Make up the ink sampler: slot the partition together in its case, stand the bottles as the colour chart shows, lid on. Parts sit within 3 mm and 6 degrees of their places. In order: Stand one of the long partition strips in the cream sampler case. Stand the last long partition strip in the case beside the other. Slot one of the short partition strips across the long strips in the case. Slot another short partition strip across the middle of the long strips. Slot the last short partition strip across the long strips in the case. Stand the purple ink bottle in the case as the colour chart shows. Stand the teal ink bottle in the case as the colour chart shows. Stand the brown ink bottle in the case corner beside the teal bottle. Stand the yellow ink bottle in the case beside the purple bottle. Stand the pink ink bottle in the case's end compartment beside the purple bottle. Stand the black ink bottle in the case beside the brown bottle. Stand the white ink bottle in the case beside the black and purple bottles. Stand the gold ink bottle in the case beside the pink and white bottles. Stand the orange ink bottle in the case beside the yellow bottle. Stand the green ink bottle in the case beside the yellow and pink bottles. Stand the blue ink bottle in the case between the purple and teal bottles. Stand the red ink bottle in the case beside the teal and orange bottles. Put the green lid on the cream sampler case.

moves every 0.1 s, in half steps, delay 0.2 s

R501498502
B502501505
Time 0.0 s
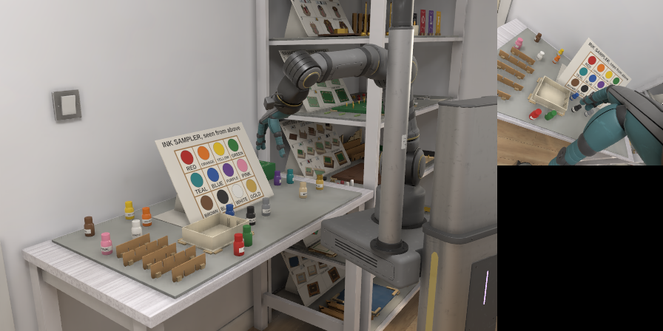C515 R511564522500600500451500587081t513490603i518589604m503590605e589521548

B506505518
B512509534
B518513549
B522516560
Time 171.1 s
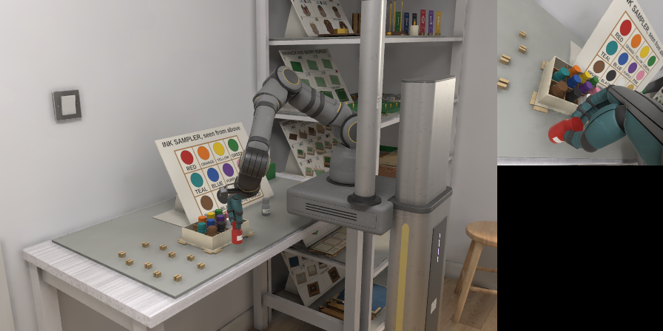C515 R488616545500600500464500593018t513524604i518555605m503555605e522532585

R391454579
R386470582e487512536
R388482581t501509498e480524530
R405510571t501510498i499494499
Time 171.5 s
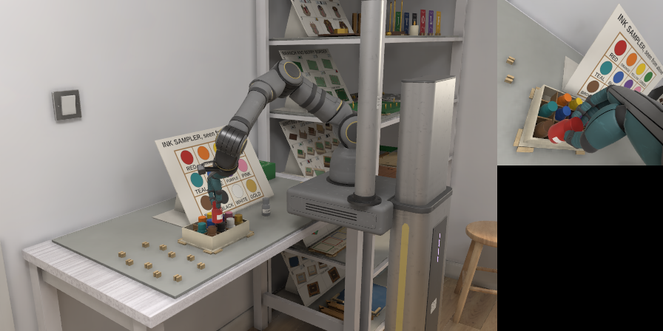C515 R473606555500600500464501593017t513524604i518554605m503554605e523528592

R428538556t501511497i499493498
R456552534t501512497i499492498
R479552517m500496499
R492534508i500491498
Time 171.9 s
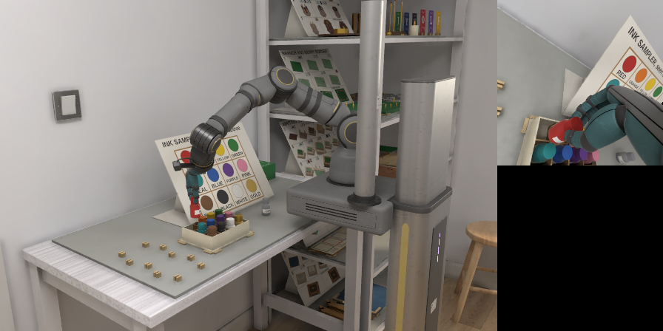C515 R458609565501600500464501593017t513525604i517554605m503554605e520532596

hold
hold
hold
hold
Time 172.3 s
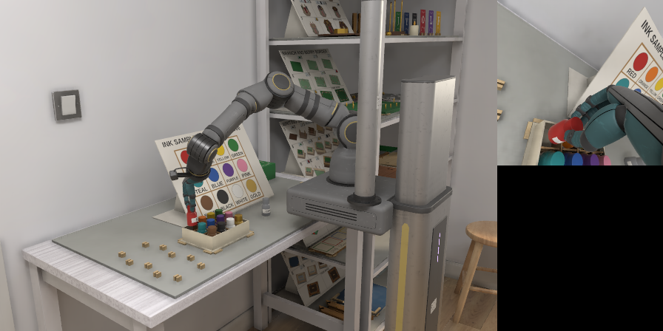C515 R456614567500600500464500593016t513525604i518554605m503553605e518536596

R502512500
R502528500
R502546500
R501554502
R501548502
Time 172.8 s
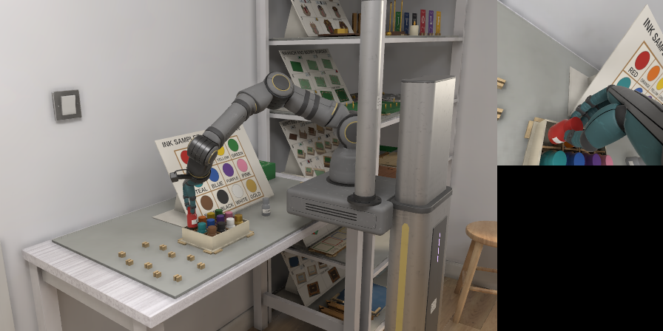C515 R456616567500600500464500593016t513525604i518554605m503553605e517537595

R500536502
R500520502
hold
hold
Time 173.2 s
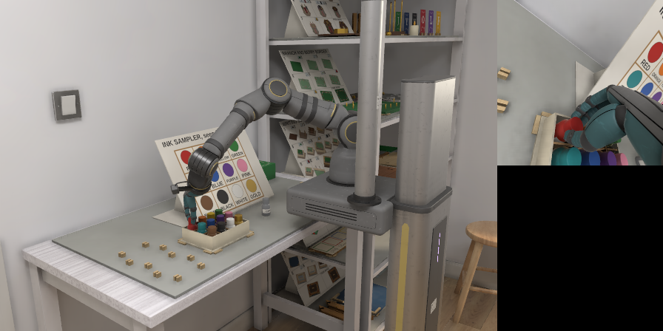C515 R456624567500600500464500593016t513525604i518554605m503553605e516541594

hold
hold
Rt500506498i500496498m500498499
Rt500499500i500499500m500499500
R501498502500498500500i500501500m500501500
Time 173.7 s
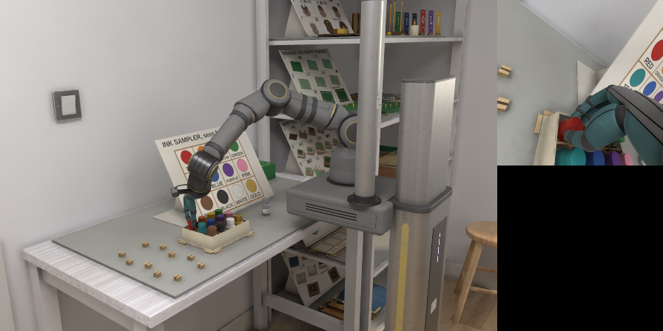C515 R456625567500600500464500593016t513525604i518554605m503553605e515541594

Rt500499500i500502500m500502500
Rt500499500i500503500m500503500
R501496502500500500500t500498500i500503500m500503500
R501484502t500493500i500507500m500507500
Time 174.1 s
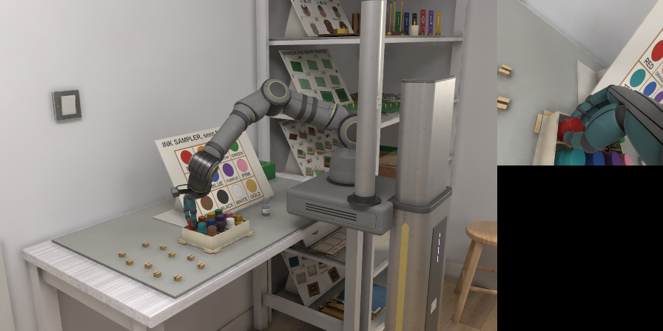C515 R456625567500600500464500593020t513523604i518556605m503555605e516541594

R501468502t500494500e504488509
R503438513e513468520
R507414529t500498500e523450531
R515402553500496500500e539430547
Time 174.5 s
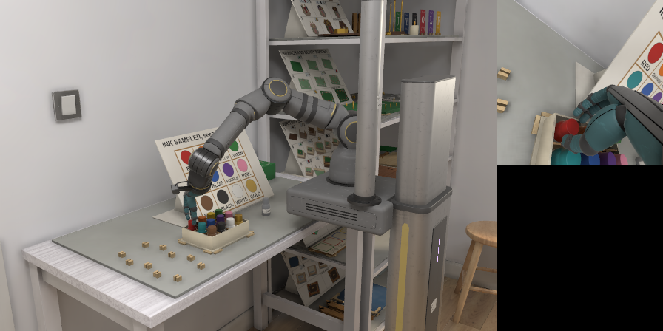C515 R456622567500600500464500593032t513517604i518562605m503561605e516540594

R525404581500492500500
R531418605500490498500
R534430618500490498500
R536438625500490498500
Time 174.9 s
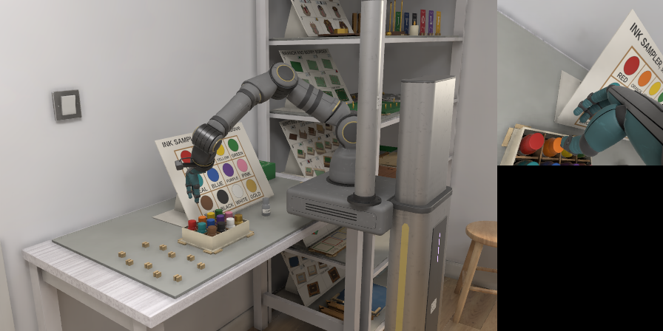C515 R458607576499600500461500592034t513516604i518563605m503562605e521530602

R538440627500488498500e591430554
R538442627500488500500e596436543
R537442629500488500500
R537442629502488500500
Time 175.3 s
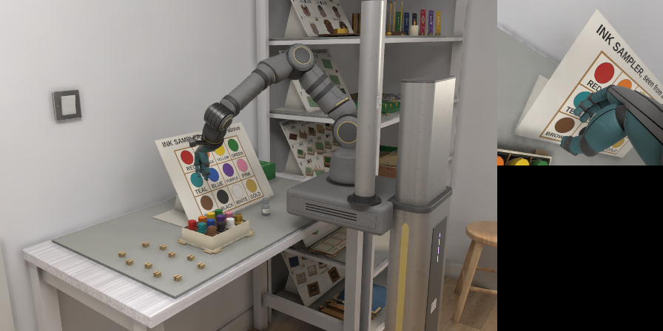C515 R464597595500600499455500589034t513516604i518563605m503562605e535517612

R537442629502488499500
R538442627500488498500
R538442627500490498500
R537442629500490500500
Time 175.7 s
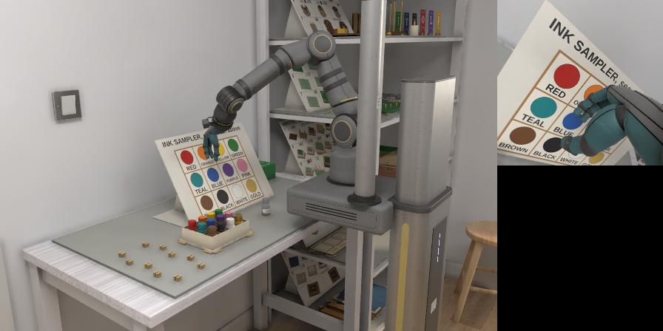C515 R469588616500600500449500586034t513516604i518563605m503562605e551508615

R537442629502488500500
R535442629502488500500
R535442629502488500500
R535442629500488500500
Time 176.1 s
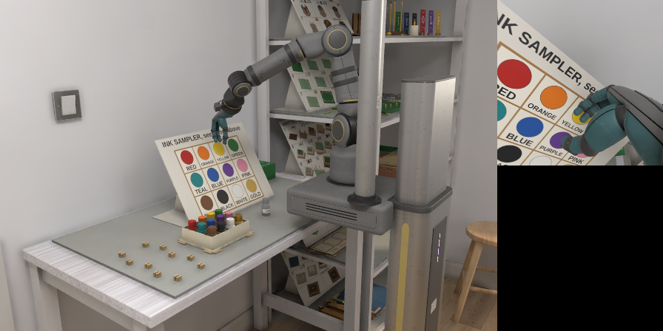C515 R475579637500600499444501583034t513516604i518563605m503562605e564503609

R537442629500488500500
R537440629502488500500
R537442629502488500500
R537444629502488500500e513508555
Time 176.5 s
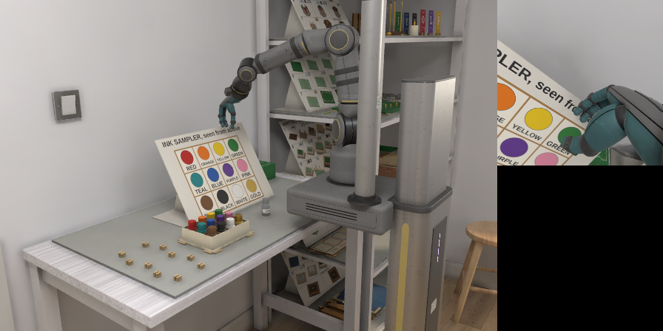C515 R480569657500600499439501579034t513516604i518563605m503562605e567502606

R538450632500488500500e515514572
R538468634500488500500
R539490636500486500500
R538522632500488500500
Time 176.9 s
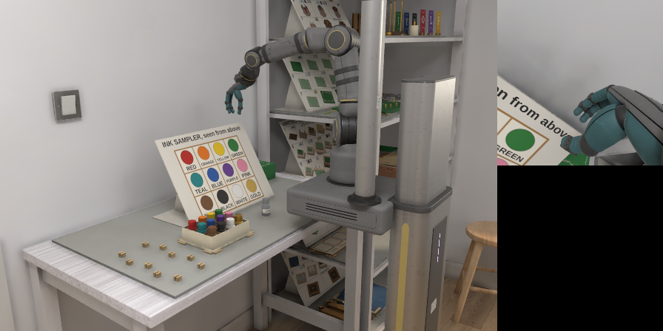C515 R486561678500600500433500575034t513516604i518563605m503562605e569503614

R536552625502488500500
R533576614502490500500
R529592603502490500500
R527602596500492500500
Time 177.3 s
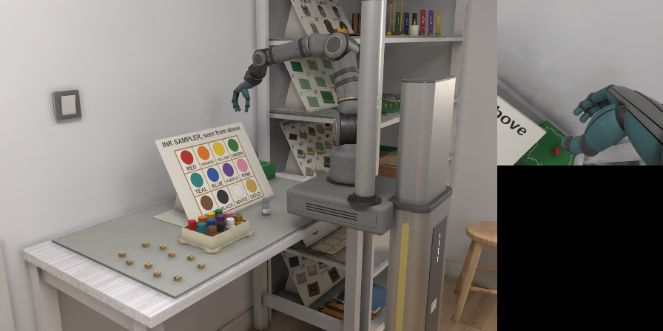C515 R492564699500600499428501570034t513516604i518563605m503562605e571508629

R524606591502492500500
R523612580502494500500
R518616567502494500500
R515620547
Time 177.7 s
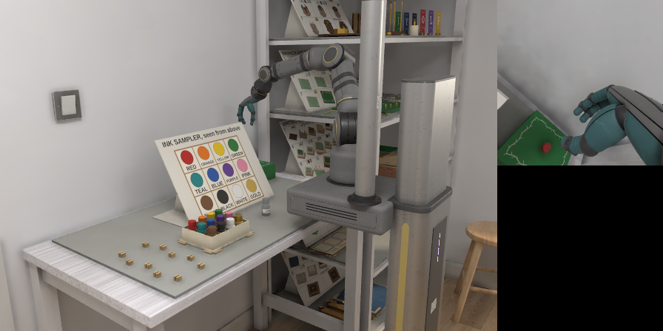C515 R496580715500600500425500566034t513516604i518563605m503562605e572517643

R510620532500496500500e500560548
R506618518e496554538
R502612509e494548531
R500592502e490536522
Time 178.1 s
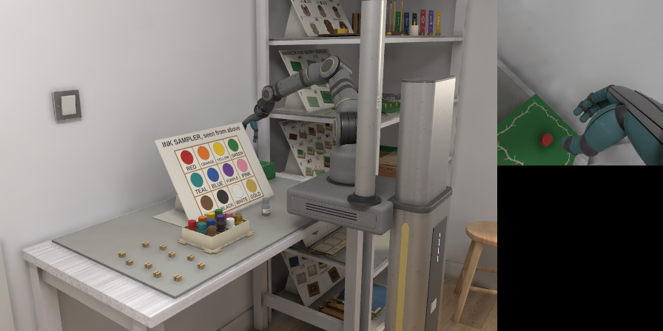C515 R498600722500600500423500564034t513516604i518563605m503562605e571528653

R499568498e492526515
R500540498e496516507
Re497508503
hold
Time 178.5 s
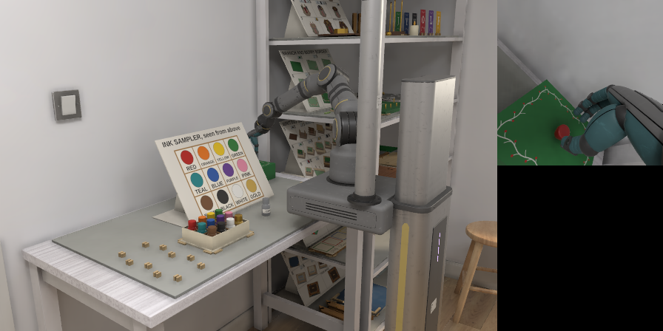C515 R498614723500600500423500564034t513516604i518563605m503562605e570534657

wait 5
R498498500
hold
hold
hold
R500500500500496500500
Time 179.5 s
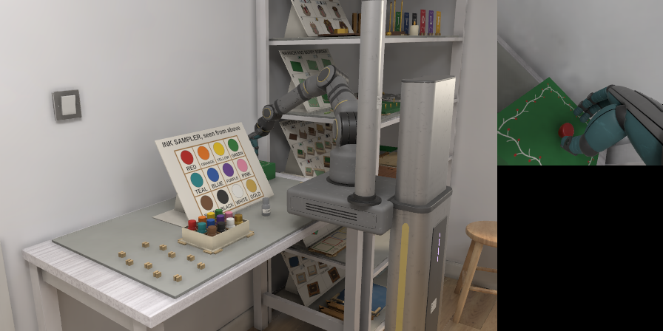C515 R498615723500600500423500564034t513516604i518563605m503562605e570535657

R500502500500492500500
R500504500500486500500
R502506500500480500500
R502506500500478500500
R502504500500476500500
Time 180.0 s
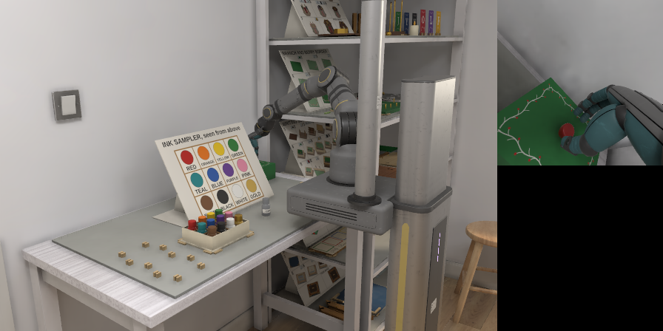C515 R498616723500600500421500561034t513516604i518563605m503562605e570536658

R500504502500476500500
R500506500500476500500
R502506500500478500500
R502506500500478500500
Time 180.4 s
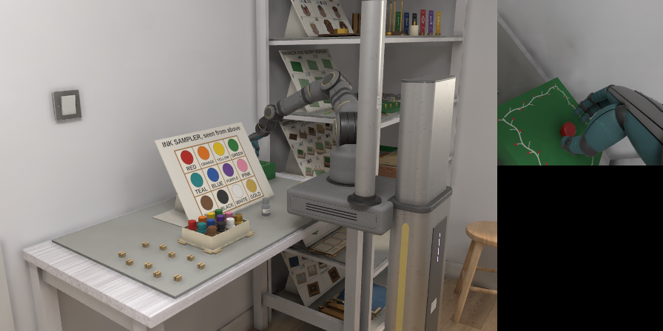C515 R498617723500600500413500550034t513516604i518563605m503562605e573541660

R500506500500478500500
R502506500500476500500
R500506500500476502500
R502508500500478502500
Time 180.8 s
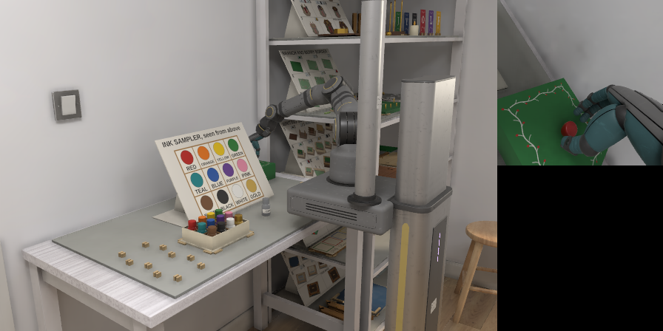C515 R499618723501600500408501539034t513516604i518563605m503562605e575546662

R500510500500478500500
R500510500500480500500
R498512500500482500500
R498510500500486500500
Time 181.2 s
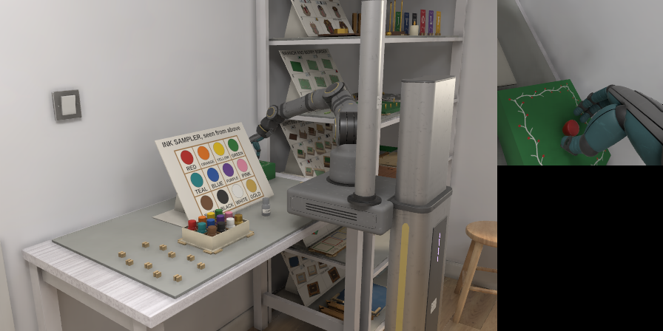C515 R499619723500600500404500526034t513516604i518563605m503562605e576550664

R500508500500490500500
hold
hold
hold
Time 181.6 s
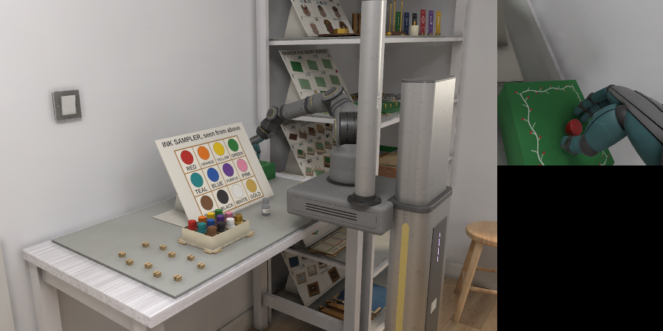C515 R499621723500600500402500518034t513516604i518563605m503562605e575554664

hold
Rt500505500i499495500m501495500
hold
Rt500505500i500495500m500495500
Rt500504500i500494500m500495500
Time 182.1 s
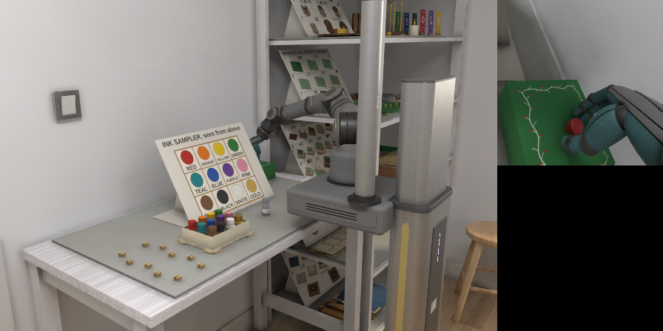C515 R499621723500600500401500517030t513518604i518561605m503560605e575554664

Rt500504500i500495500m500495500
Rt500504500i500494500m500495500
Rt500504500i500494500m500495500
Rt500501500i500498500m500499500
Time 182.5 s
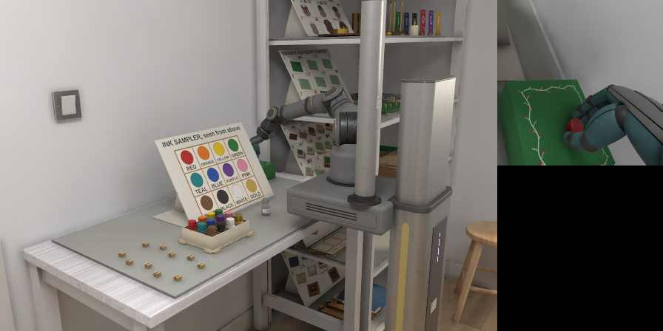C515 R499621723500600500401500517019t513523604i518555606m504554605e575554664

Rt501508498i500495498m500497499
Rt501516495i499490496m500495497
Rt502520493i499487495m500493497
Rt501516494i499490496m500494497
Rt501514496i500490497
Rm501494498
R500490500
R500476500i499491497
R500450498
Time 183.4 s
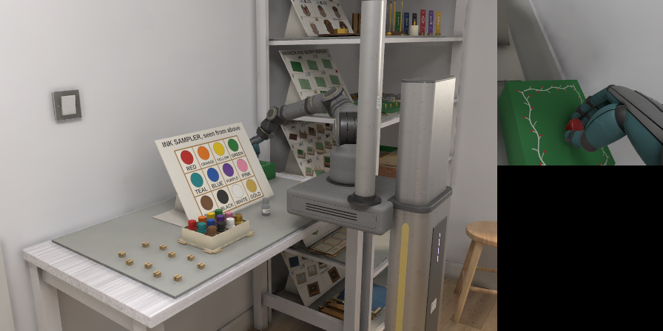C515 R499621723500600500401500517015t513525604i518552605m503552605e575554664

R503418497
R508390494t502516495i499490497e516450487
R513372491t502518494i499489496m500493497
R519362490t502519493i499488496
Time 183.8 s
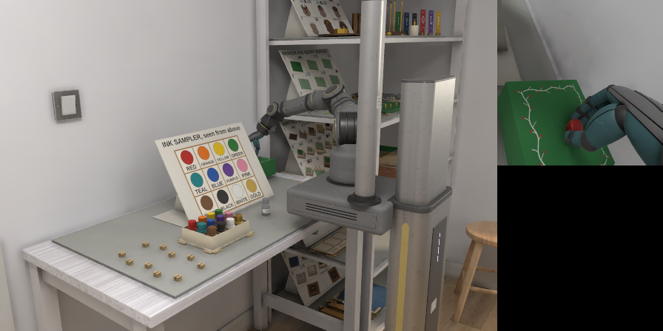C515 R499615723500600500401500517015t513525604i518552605m504552605e575551664

R520358487t502520493i499487495m500492497
R520356487
R520354487
R520354487
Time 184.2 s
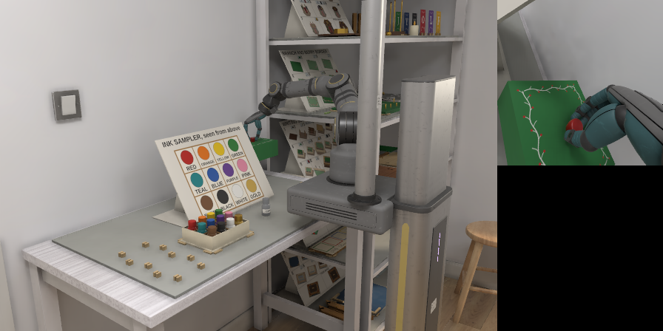C515 R501593721500600500401500517014t513525604i518552605m503552605e578541660

R522354487
R520356485
R519356482
R507366467
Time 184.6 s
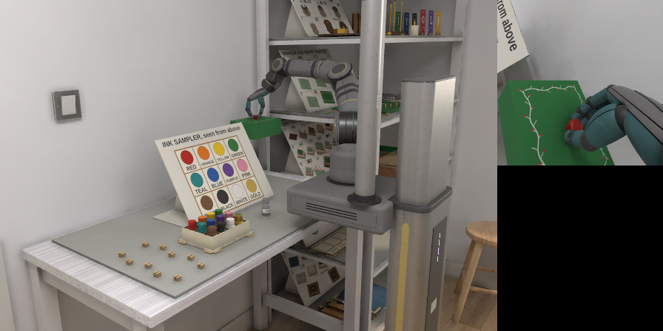C515 R505570719500600500401500517014t513525604i517552605m503552605e578532656

R490382444e485464469
R470412416e508454461
R451446394
R440474381
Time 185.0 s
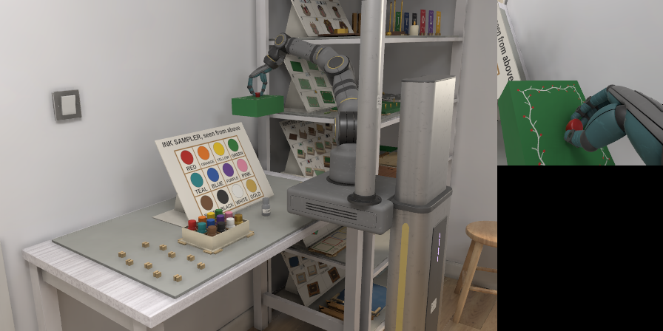C515 R506548715500600500401500517014t513525604i517552605m503552605e574526652

R431492375
R429500372
R428502372
R429500372e495462447
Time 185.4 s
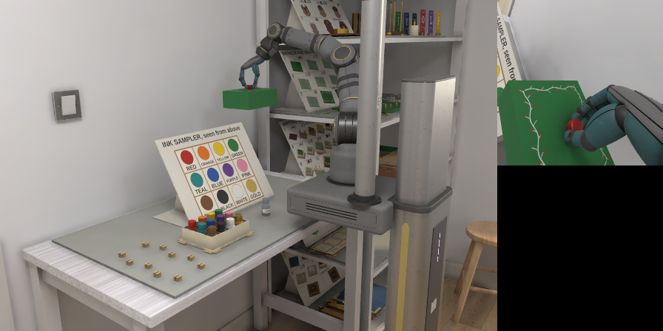C515 R498541697500600500401500517014t513525604i517552605m503552605e578517643

R429500374e488468449
R427500374e482472450
R427500374e476474450
R428500372e471476451
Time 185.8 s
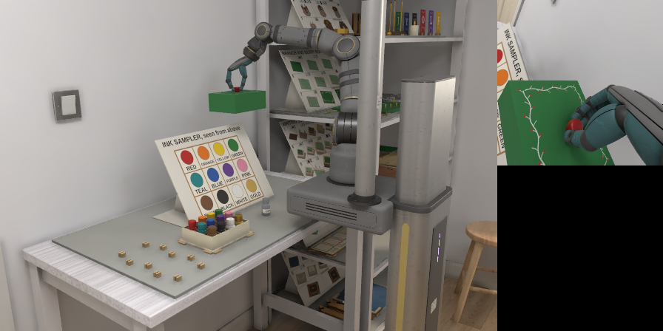C515 R486541676500600500401500517014t513525604i517552605m503552605e578511634

R429498372
R429498374
R429500374
R429500374
